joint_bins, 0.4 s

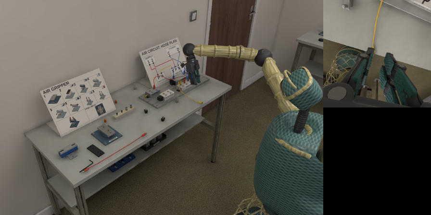R joints 121 45 65 80 -62 -105 40, 786 -358 975, -26 -1 -97, -15 -99 5, 24. Torso joints 437. Base. Camera -25 1299 2029, 45 -69 -57, -83 -55 0

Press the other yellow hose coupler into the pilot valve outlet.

131 93 69 104 182 97 73 55 129 128 128 128
